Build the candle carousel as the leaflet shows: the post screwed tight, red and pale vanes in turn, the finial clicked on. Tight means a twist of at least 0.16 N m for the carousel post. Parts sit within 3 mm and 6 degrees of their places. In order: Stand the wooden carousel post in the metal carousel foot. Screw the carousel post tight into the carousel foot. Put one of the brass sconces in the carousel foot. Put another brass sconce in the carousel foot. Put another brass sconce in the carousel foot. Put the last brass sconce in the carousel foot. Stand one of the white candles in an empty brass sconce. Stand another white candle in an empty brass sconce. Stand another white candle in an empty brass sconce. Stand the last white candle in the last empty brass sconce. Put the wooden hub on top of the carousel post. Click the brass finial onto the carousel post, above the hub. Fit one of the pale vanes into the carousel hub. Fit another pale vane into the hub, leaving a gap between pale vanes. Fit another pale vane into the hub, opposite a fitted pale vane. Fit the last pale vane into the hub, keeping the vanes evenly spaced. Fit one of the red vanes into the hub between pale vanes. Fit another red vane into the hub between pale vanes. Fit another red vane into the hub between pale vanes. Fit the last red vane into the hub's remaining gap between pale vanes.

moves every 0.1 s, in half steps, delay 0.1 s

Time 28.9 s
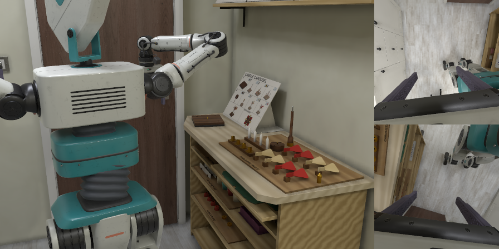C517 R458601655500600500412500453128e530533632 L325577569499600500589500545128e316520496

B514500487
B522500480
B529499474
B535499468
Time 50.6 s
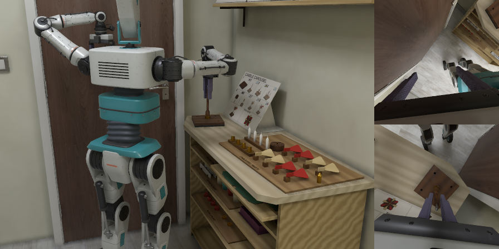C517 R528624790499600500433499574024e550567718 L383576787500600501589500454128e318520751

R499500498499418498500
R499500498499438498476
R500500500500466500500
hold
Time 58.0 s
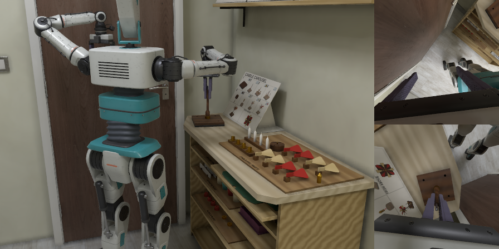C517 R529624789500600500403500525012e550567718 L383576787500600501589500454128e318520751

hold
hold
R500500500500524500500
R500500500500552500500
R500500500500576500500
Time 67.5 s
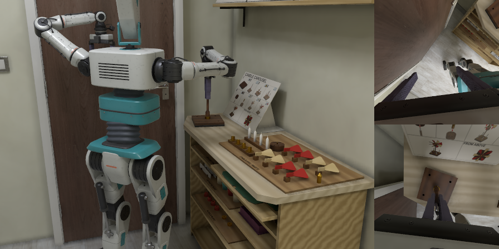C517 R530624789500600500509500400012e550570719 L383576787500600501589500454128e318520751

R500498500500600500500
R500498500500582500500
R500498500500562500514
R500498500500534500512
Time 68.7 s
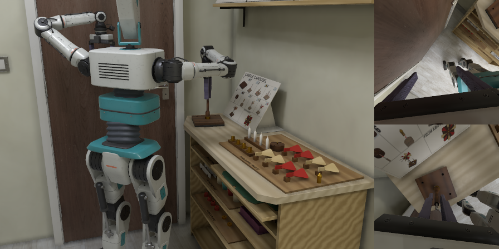C517 R530624789500600500466500406024e550570719 L383576787500600501589500454128e318520751

R500500500500398500500
R500500500500398500500
R502500499500398500500
R502500499500398500500
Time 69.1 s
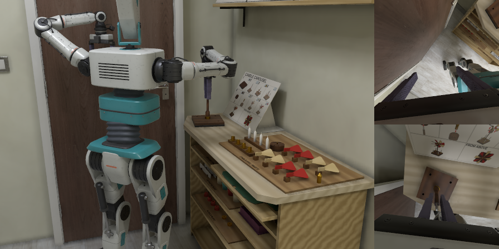C517 R530624790500600500550500413024e550569719 L383576787500600501589500454128e318520751

R500500500502398499500
R500500500502398499500
R500500500500398500500
R498500501500400500500
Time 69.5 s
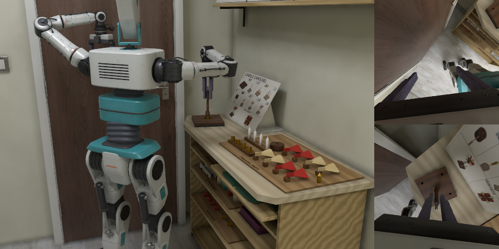C517 R530624790501600501593500464024e550569718 L383576787500600501589500454128e318520751

R498502501500400500500
R500502500500398500500
R500500500500398500500
R500500500500398500500
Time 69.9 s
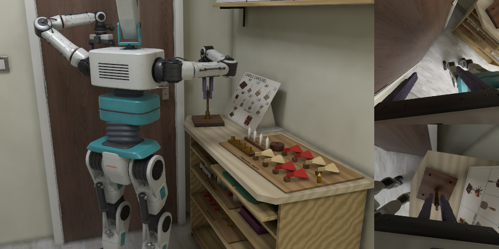C517 R529624791500600501592500540024e550569718 L383576787500600501589500454128e318520751

R500500500500398500500
R500500500500398500500
R500498500500398500500
R499498498500398500500
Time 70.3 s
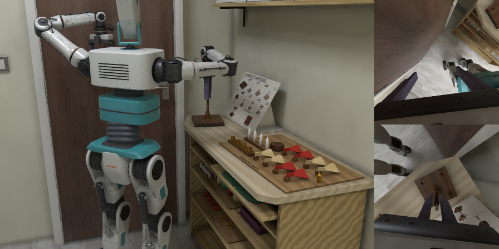C517 R529624791500600501528499596024e550568718 L383576787500600501589500454128e318520751

R499500498499398498500e498490501
R500500500499398498500
R498500501500398500500
R500502500500400500500
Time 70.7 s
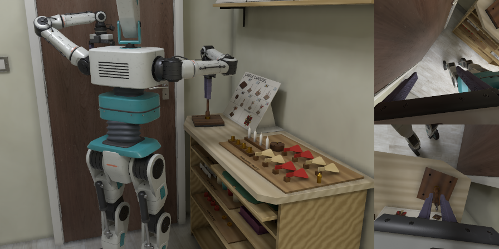C517 R528624790500600500453500588024e550567718 L383576787500600501589501454128e318520751

R502500499500402500500
R500500500500418500500
R500500500500440500476
R500500500500466500500
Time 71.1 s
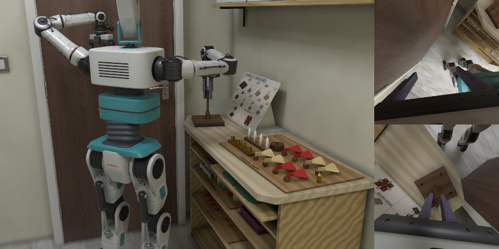C517 R528624789499600500411499545024e550567718 L383576787500600501589500454128e318520751

hold
hold
hold
hold
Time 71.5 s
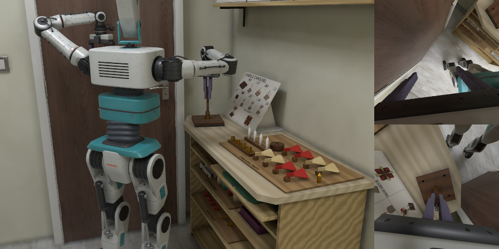C517 R528624789500600500405500531012e550566718 L383576787500600501589500454128e318520751

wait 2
R501500502500524500500
R501500502500552500500
R501500502500576500500
R501498502500594500500
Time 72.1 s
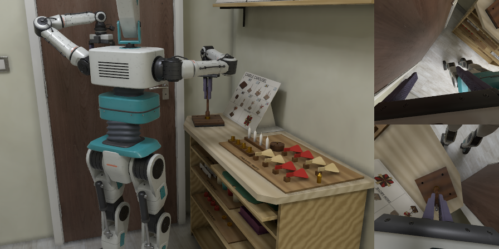C517 R528624789500600500412500548012e550567718 L383576787500600501589500454128e318520751

R501498502500602500500
R501498502500602500500
R503498501500602500500
R503498501500604500500
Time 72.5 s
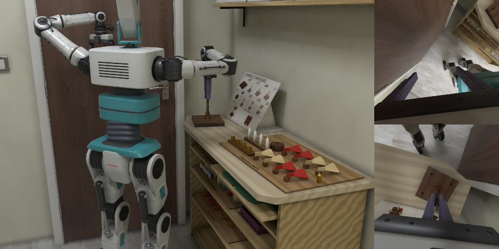C517 R528624790500600500468500595012e550567718 L383576787500600501589500454128e318520751

R503498501500604500500
R502498499500604500500
R502498499500604500500
R502498499500602500500
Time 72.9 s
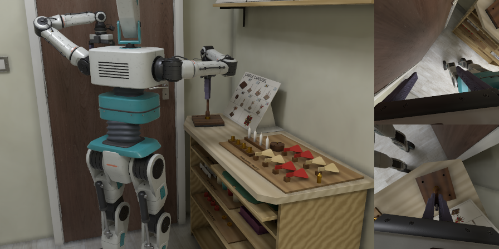C517 R529624791500600500544500590012e550568718 L383576787500600501589500454128e318520751

R502498499500602500500
R502498499500604500500
R502498499500604500500
R502498499500602500500
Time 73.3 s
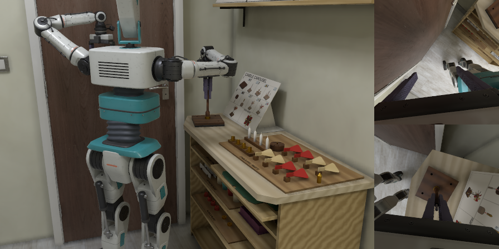C517 R530624791500600500597500522012e550569718 L383576787500600501589500454128e318520751

R502498499500602500500e503496496
R501498497500604500500 Le500502500
R499498498500604500500
R499498498500602500500
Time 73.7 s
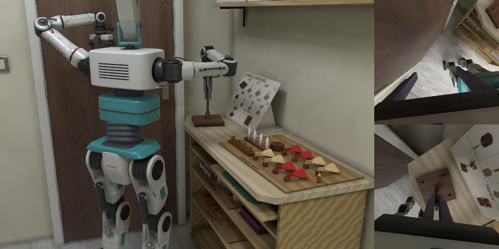C517 R530624790500600500585500447012e550568718 L383576787500600501589500454128e318520751

R499498498500602500500
R499498498500604500500
R499498498500604500500
R500498500500602500500
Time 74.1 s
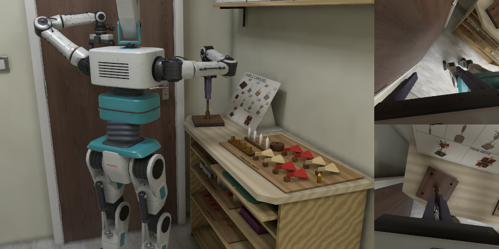C517 R530624790500600500532500405012e550569718 L383576787500600501589500454128e318520751

R500498500500602500500
R500498500500602500500
R500498500500586500500
R500498500500562500500
